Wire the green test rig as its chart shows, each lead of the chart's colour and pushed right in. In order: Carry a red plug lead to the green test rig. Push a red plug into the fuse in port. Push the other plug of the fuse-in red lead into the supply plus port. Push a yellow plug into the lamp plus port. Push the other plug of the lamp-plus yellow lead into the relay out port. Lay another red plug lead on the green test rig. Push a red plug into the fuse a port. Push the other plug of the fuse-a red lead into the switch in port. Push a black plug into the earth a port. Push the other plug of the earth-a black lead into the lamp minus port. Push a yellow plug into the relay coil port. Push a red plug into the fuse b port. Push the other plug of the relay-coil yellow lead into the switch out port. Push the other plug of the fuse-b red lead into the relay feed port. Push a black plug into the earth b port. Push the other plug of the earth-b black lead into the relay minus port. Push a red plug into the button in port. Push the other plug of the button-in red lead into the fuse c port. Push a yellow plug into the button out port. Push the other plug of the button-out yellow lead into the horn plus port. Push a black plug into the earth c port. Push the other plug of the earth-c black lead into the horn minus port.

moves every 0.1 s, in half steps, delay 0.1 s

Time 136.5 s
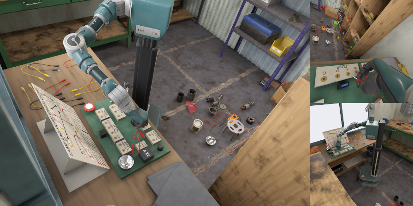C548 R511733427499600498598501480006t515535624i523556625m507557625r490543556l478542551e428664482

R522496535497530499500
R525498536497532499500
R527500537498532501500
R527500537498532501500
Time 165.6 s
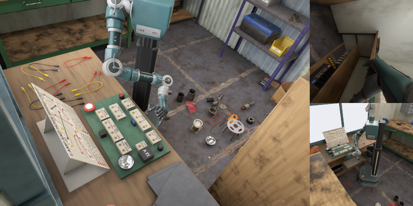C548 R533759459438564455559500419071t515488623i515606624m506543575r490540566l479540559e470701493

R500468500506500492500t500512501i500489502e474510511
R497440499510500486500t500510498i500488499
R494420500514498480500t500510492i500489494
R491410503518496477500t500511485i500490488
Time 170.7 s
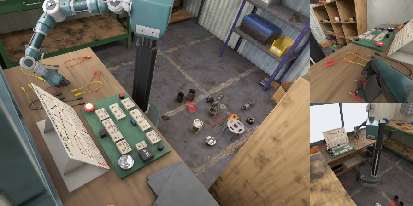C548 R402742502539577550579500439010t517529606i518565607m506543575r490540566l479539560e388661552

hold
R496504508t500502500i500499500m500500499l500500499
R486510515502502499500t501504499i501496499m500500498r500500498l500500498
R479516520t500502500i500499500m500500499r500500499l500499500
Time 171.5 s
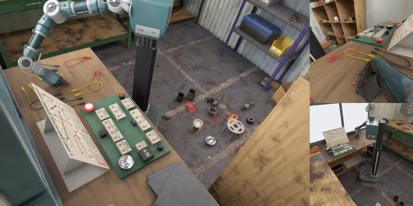C548 R396747506540576550578500437005t518533606i518562607m506543573r490540565l478539559e388663552

R494504508t500499500
hold
R503500501501500502500
hold
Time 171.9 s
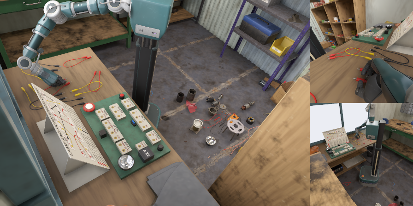C548 R395748508541576550577500436007t518531607i518563608m506543574r490540566l478539560e389664552

R501498502
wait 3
R503502501
R503508503
R503512503
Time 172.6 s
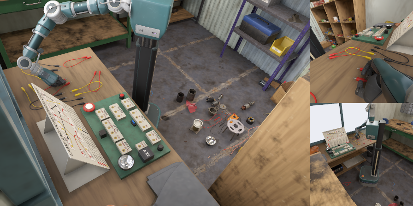C548 R395748508541576550577500436007t518531607i518563608m506543574r490540566l478539560e389664552

R503510503
R503508503
hold
R503498503
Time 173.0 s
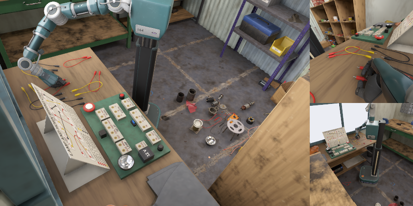C548 R394750508541577549577500436007t518531607i518563608m506543574r490540566l479539560e389666551

hold
hold
Rl501500500
hold
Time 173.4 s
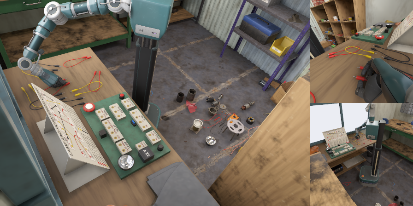C548 R395750508541576550577500436007t518531607i518563608m506543574r490540566l479539560e389666551

R503498501
Rl500499500
hold
hold
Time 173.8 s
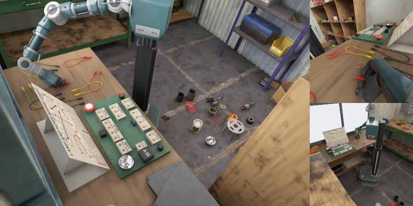C548 R394750508541576550577500436007t518531607i518563608m506543574r490540566l479538560e389666551

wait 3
R503498501498500501500l500501500
R504498501495500504500
R504500501492500507500
R503500501491500510500
R501500502489500510500
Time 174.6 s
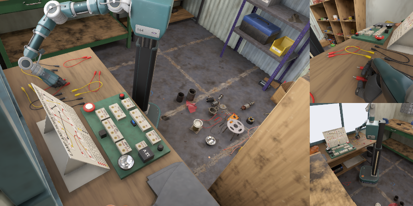C548 R395750508539579547577500436007t518531607i518563608m506543574r490540566l479539560e388663553

R503500501488500508500
R503500501492500507500
R503500501495500504500
R501500502
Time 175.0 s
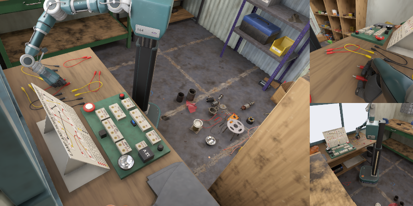C548 R395751507534584542577500436007t518531607i518563608m506543574r490540566l479539560e388661556

R501500502
hold
R503500503
R503500503
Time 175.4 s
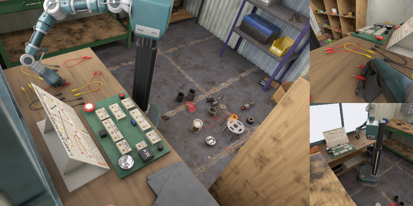C548 R394751507534585541577500436007t518531607i518563608m506543574r490540566l479539560e388661556

R501500502
R501500502
R502502499
hold
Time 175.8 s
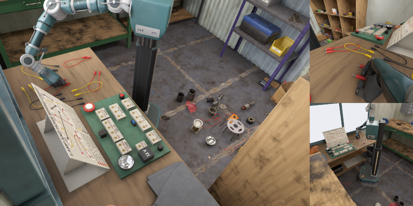C548 R394751508534585541577500436007t518531607i518563608m506543574r490540566l479539560e388661556

hold
hold
R503500501
hold
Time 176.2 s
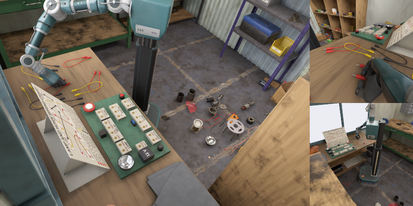C548 R394752507534585541577500436007t518531607i518563608m506543574r490540566l479539560e388661555

R503502503
R503504503
R503498501
hold
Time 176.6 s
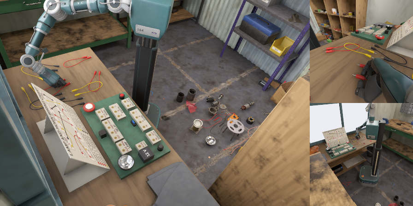C548 R394752507534585541577500436007t518531606i518563608m506543574r490540566l479539560e388661555

Rt499500500
hold
hold
hold
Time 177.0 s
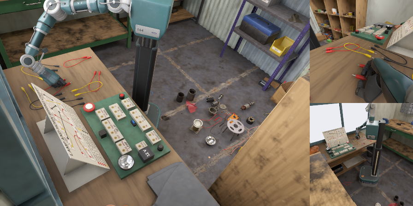C548 R394752507534585541577500436007t517531606i518563608m506543574r490540566l479539560e388661555

hold
hold
R503500503
hold
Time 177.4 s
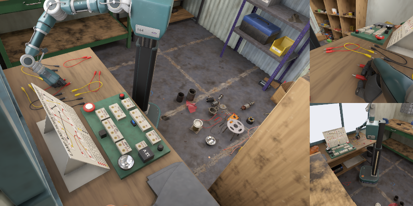C548 R394752507534585541577500436007t517531606i518563608m506543574r490540566l479539560e388661556

Rt500499500
hold
hold
Rt500504500i500495500
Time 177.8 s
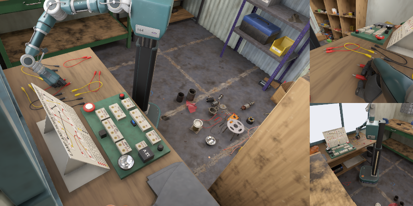C548 R394752508534585541577500436008t517531606i518563608m506543574r490540566l479539560e388661556

hold
Rt500504500i500495500
Ri501495500
R503500503t500502500i500499500
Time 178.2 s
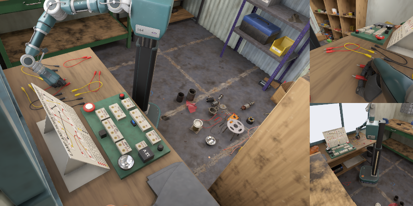C548 R394752508534585541577500436002t517534606i518559608m506543574r490540566l479539560e388661556

Rt500500499i500497498
Rt501503498i501494497m500500498r500500498l500500498
Rt501506497i502492496m500500497r500500497
R503500501t501504498i501495498m500500497r500500497l501500497
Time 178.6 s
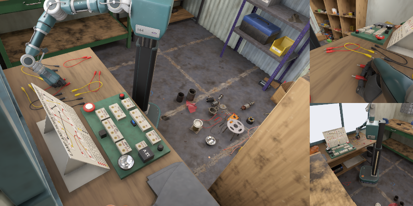C548 R394752508534585541577500436001t518534606i518557607m506543573r490540566l479539559e388661556

Rm500500497r500500497
R503500501t500502499i500497499m500500497r500500497l501500498
Rm500500497r500500497l500500498
Rt500503499m500500497l500500498
